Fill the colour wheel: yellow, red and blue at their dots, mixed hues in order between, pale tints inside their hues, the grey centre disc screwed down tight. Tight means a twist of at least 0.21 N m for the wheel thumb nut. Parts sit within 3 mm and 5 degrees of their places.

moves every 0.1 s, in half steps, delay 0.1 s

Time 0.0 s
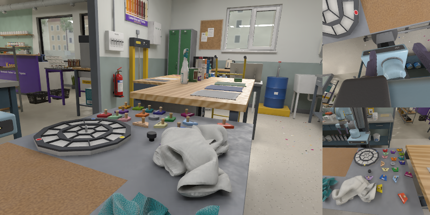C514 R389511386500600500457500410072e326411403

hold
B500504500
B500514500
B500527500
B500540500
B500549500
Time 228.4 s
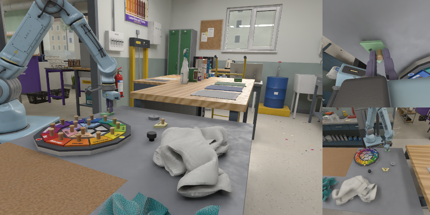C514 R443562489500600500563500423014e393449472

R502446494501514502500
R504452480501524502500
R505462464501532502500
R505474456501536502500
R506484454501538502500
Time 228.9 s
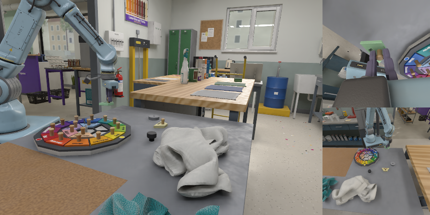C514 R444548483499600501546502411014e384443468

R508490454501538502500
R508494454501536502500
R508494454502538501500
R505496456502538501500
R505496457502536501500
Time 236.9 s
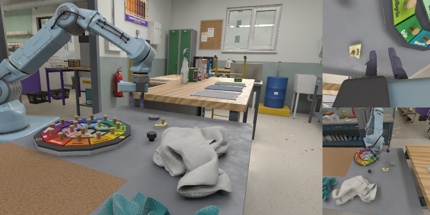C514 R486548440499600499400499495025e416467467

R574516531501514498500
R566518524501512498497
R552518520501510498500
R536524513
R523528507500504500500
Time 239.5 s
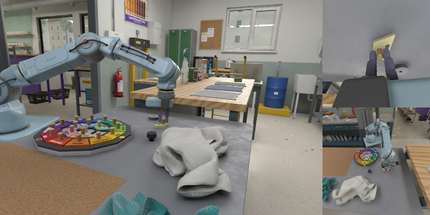C514 R509563448500600500400500510014e432492468

hold
R500484500500500500496
R500466500
R500454500500494500500
R500450500502488501500
R494456498502478501500
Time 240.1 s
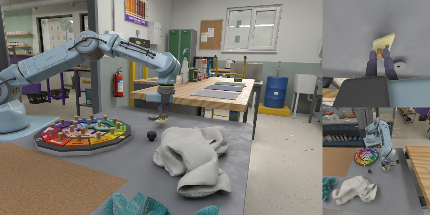C514 R509557448500600500400500508014e431490468

R487468494499468502500
R480478490499464502500
R476482484501464502500
R474486484499464502500
R472492483499464502500
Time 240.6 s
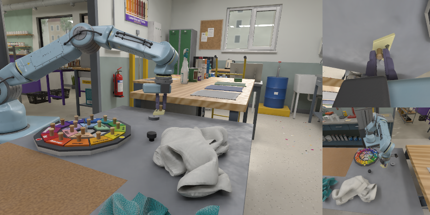C514 R504548446499600500403499476014e426481464

R471494485499464502500
R472494483499464502500
R474496484499464502500
R472496483499464502500
R473496485499464502500
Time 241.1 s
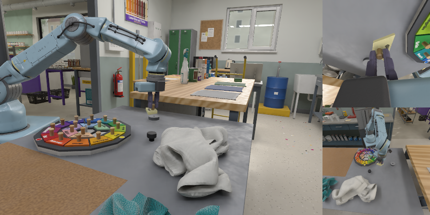C514 R496547441497600499417498444014e421473461

R473494485499464502500
R476496484499464502500
R476494484499462502500
R477494487500464500500
R475496486500464500500
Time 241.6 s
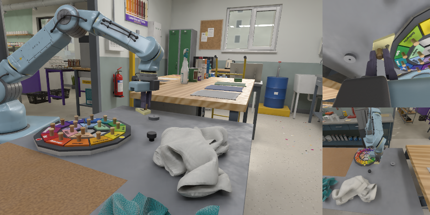C514 R489545437497600498442496419014e416467458

R476500489499464502500
R476502489498464501500
R477500485498464501500
R477498485498464501500
R479498485499464502500
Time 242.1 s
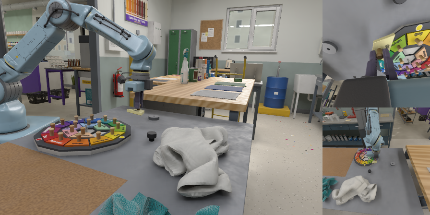C514 R483545434497600496473495404014e411462455

R479498485500464500500
R477500487498464499500
R475500486498464499500
R477498487498462501500
R477500487498464501500
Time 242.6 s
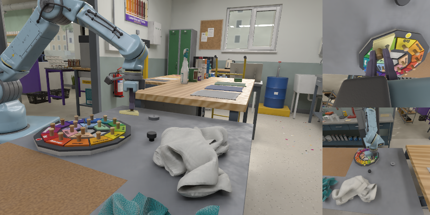C514 R476545430498600493508494401014e406458451

R477500487498464499500
R475500486500464500500
R475500486500464500500
R476500484498464499500
R476500484498462499500
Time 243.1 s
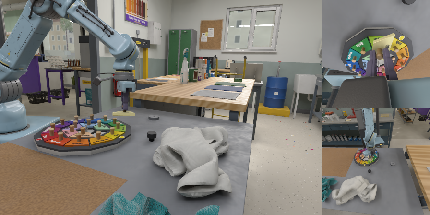C514 R470545426501600492542492409014e400454447

R475500486498464499500
R477500487498464499500
R477500487498464499500
R477502487498464499500
R475504486498464499500
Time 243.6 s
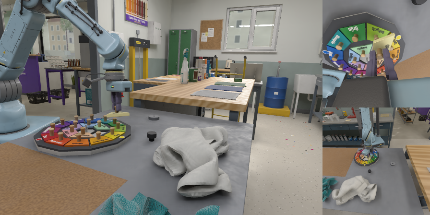C514 R463545422504600491570491429014e394450443

R474502484498464499500
R474502484501464498500
R473502485501464498500
R475504486498464499500
R475506486498464499500
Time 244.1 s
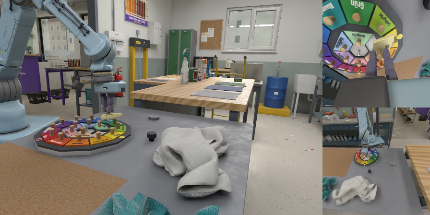C514 R456546418509599492590489458014e387447439

R473508485501464498500
R473512485501464498500
R477518487499466498500
R485528493498474499500
R492534498500484500500
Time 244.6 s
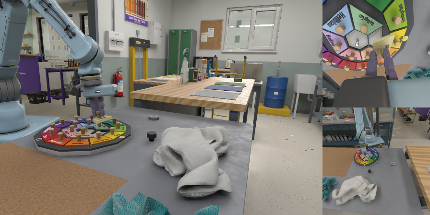C514 R450549414512599494598487488014e383447434

R500530500
R501520498500498500500
R502510501
hold
R500500500
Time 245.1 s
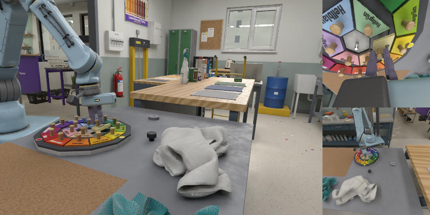C514 R449556414512599495599487495014e386449432

hold
hold
R498504499
R499508498501498498500
R499510498
R498508499
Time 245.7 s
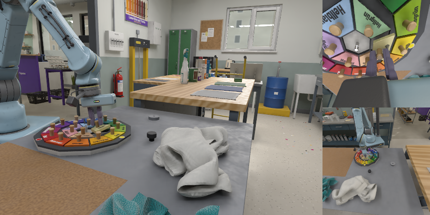C514 R449557414513599495599487496014e386449431

R499506502
hold
hold
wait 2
R500504500
R500506500499500502500
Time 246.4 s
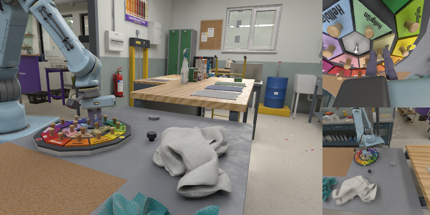C514 R449558414513599495599487496014e386450431

hold
R500502500
R498502501
R498504501502500501500
R498502499501500502500
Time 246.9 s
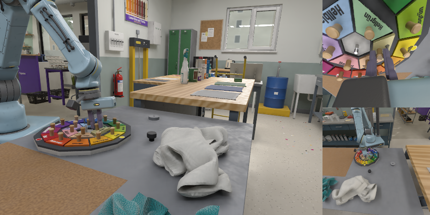C514 R449559414512599495599488496014e387450431

R501502498503500505500
R502502501504500507500
R502502499503500509500
R502502499503500511500
R502504499505500512500
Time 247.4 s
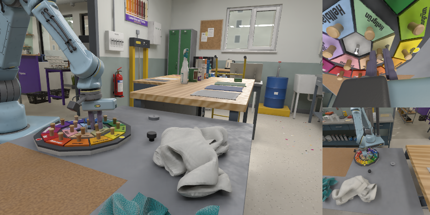C514 R449559414506600498600494496014e390452429

R502504499504500507500
R501502498503500505500
hold
hold
R500500500
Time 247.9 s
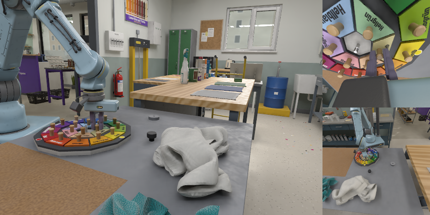C514 R449560414500600501600500496014e391453428

hold
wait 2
R500500500500500500514
R500500500500500500511
hold
hold
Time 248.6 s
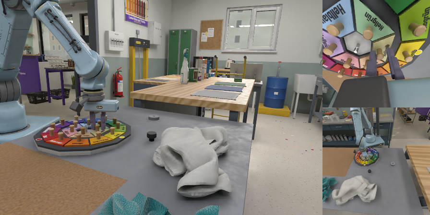C514 R449560414500600501600500496025e391453428

hold
hold
R498500499
hold
hold
R500484500
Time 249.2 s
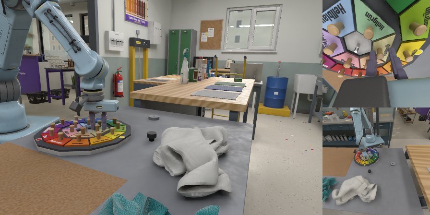C514 R449559414500600501600500496025e391453428

R501466502
R507456511500504500500
R514454521500510500500
R526462544500516500500
R541474563500520500505
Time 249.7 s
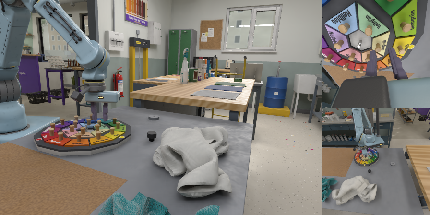C514 R451550417500600501600500491025e388449433

R552486577499524502500
R555492582499528502508
R553498585500530500500
R551502585500530500505
R552504583500530500500
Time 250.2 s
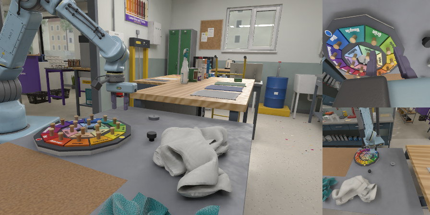C514 R465547439500600501594501466037e397453444

R555506580498532499505
R556510578500532500500
R556512578500530500505
R554514577500528500500
R549514578500528500505
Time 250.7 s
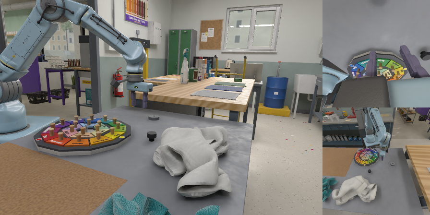C514 R478549458499600500582501442050e407459454

R544516568500524500500
R541518563500520500505
R536520553500518500500
R529522542501514498500
R518528529501512498500
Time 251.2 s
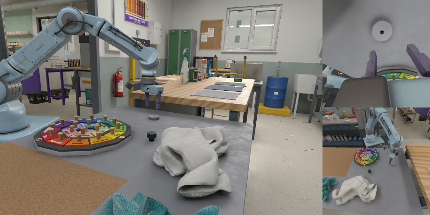C514 R490553476499600500567501426060e417469465

R509532517500510500500
R502530507
R499524502500502500500
R500514500
hold
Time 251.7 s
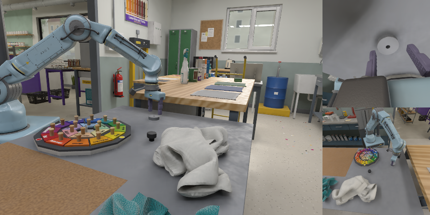C514 R493561481499600500562501421060e421474468

hold
hold
R497502497
R495508494499500498500
R497512497
R498516499
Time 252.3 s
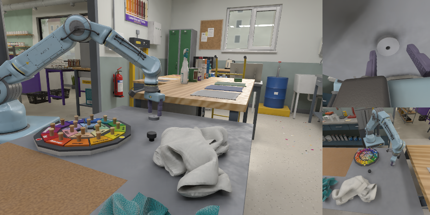C514 R492563480500600500562500421060e421474468

R500514500
R500512500
R498508499
R498504499
hold
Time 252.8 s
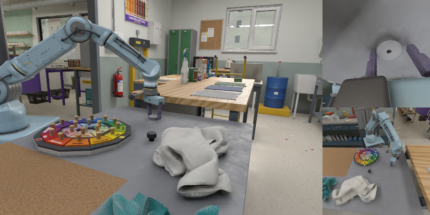C514 R492566480500600500562500421060e422475468

hold
R502502501500500500493
R503504503500500500485
hold
hold
hold
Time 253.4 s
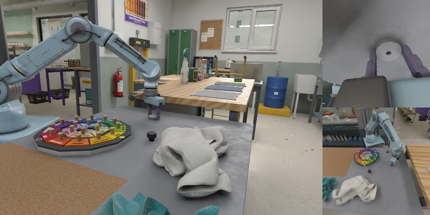C514 R492566480500600500562500421049e422475468

hold
R500500500500500500494
hold
hold
R500482500
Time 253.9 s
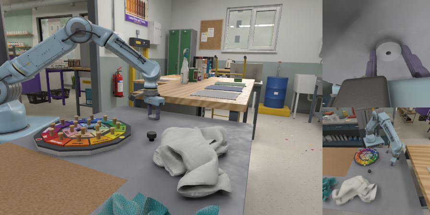C514 R492566480500600500562500421049e422475468

R500464500
R500448500
R497442497
R478444477
R456452453
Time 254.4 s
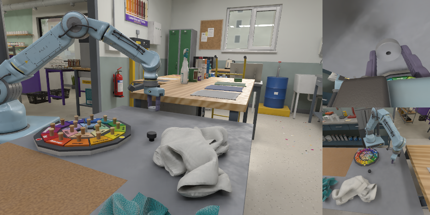C514 R490553478501600500562499421049e417468467

R442468438
R431482431
R426488427
R425486425
R426490427
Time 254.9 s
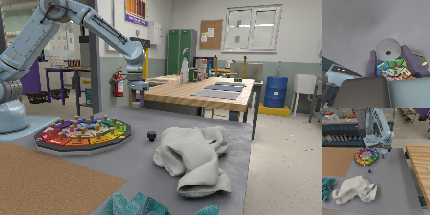C514 R474548462501600500561500421049e405457459

R427496430
R428500428
R429502426
R429502430
R436502436
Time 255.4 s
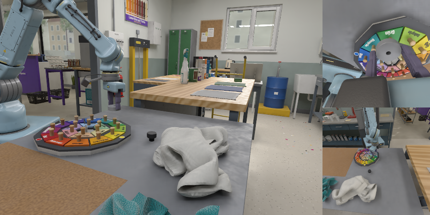C514 R454547442501600500561500421049e391447451

R441504440
R448506444
R456506451
R461508457
R471516470
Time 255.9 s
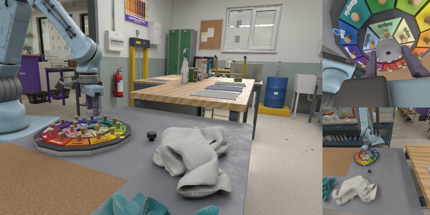C514 R440548427501600500562500421049e381443445

R482522484
R492524493
R498520499
R500512500
hold
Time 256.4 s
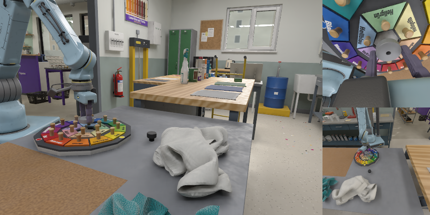C514 R436554424500600500562500421049e382444442

hold
hold
R500504500
R501508498
R499512496
R499510496
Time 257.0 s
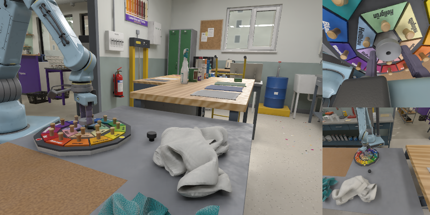C514 R436556423500600500562500421049e383445442

hold
hold
R500500500
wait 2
R500502500
hold
R500502500
R500502500
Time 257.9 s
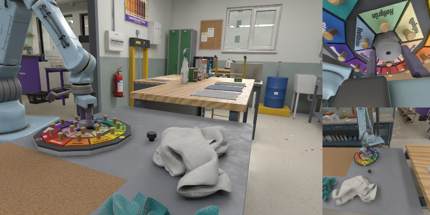C514 R436557423500600500562500421049e384445441

R500504500
hold
R501506498
R500500500
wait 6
R501502498
hold
R501504498
hold
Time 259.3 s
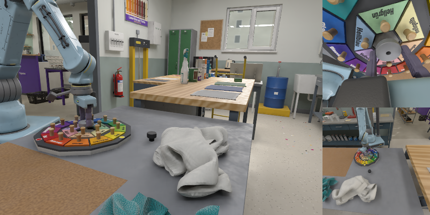C514 R436557423500600500562500421049e384445441

hold
hold
R500502500
R500504500
R500504500
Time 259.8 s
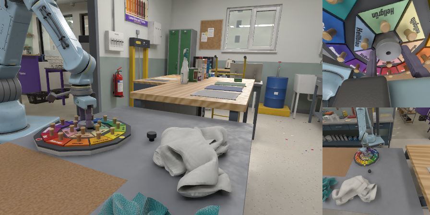C514 R436557423500600500562500421049e384446441

R500504500
R500504500
R500504500
R500504500
R500504500
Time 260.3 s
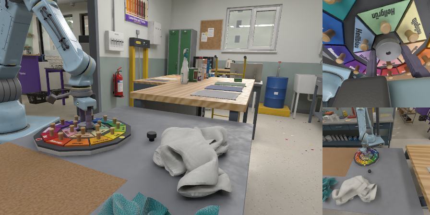C514 R436559423500600500562500421049e385446441

R500504500
R500506500
hold
R500506500
hold
R500508500
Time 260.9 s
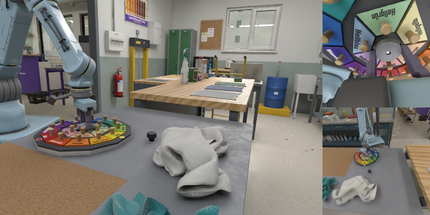C514 R436559423501600499561499421049e386446441

R500506500
hold
R500504500500498500500
R500500500500500500500
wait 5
R500502500
R500504500501500502500
R500506500
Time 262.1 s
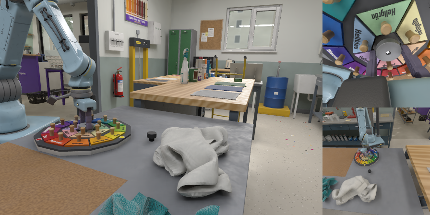C514 R436559423501600499561499421049e386446441

R500510500
R500500500
hold
hold
hold
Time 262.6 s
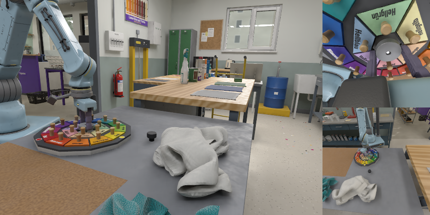C514 R436559423500600500561500421049e386446440

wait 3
R500502500
R500504500
R500506500
hold
R500502500
R500502500
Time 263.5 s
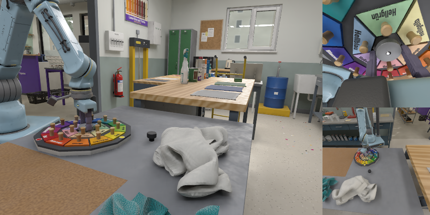C514 R436560423500600500561500421049e386447440

R500504500
R500504500
R500504500
R500504500
R500504500
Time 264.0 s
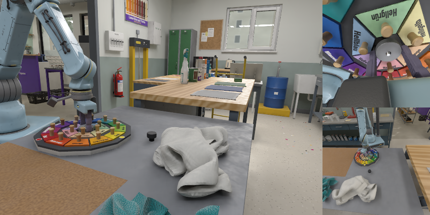C514 R436561423500600500561500421049e387447440

R500504500
R500506500
hold
R500504500
hold
R502504501
R501504498
R498504499
hold
R499504502
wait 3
R501504502
R503504503
R504504501
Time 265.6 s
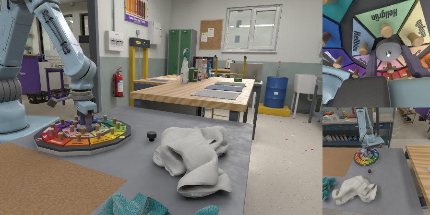C514 R436561423500600500561500421049e387447440

R502504499
R503504497
R501504496
hold
R500504494
hold
